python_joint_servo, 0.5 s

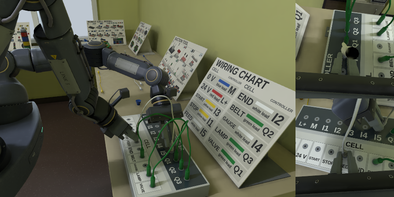R joints -14 43 1 126 31 -30 -42, 481 -71 854, 62 18 -76, 29 -96 0, 11. L joints 8 86 62 62 -57 53 -48, 586 -135 851, 1 -64 -76, -100 -2 0, 11. Torso joints 506. Base. Camera 369 -657 1267, 24 87 -42, 96 -27 0
right.servo_j([-0.237, 0.757, 0.021, 2.199, 0.534, -0.520, -0.729])
right.gripper.move(0.011)
left.servo_j([0.144, 1.507, 1.081, 1.080, -0.991, 0.917, -0.831])
left.gripper.move(0.011)
torso.move(0.506)
base.move(0.000, 0.000, 0.000)

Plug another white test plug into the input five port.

right.servo_j([-0.212, 0.794, 0.033, 2.186, 0.502, -0.532, -0.712])
right.gripper.move(0.000)
left.servo_j([0.148, 1.528, 1.069, 1.073, -0.997, 0.899, -0.844])
left.gripper.move(0.000)
